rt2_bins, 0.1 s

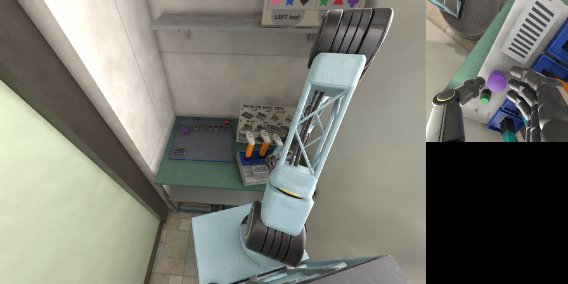R 400 -310 121, -2 4 -100, 94 35 -1, 50, tips 0 -38 176, 30 35 178, 0 35 178, -30 35 178. Base. Camera 15 186 952, 62 -14 -77, -22 -98 0

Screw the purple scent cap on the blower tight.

0 128 127 128 128 128 128 195 128 128 128 128 128 128 128 127 128 128 128 128 128 128 128
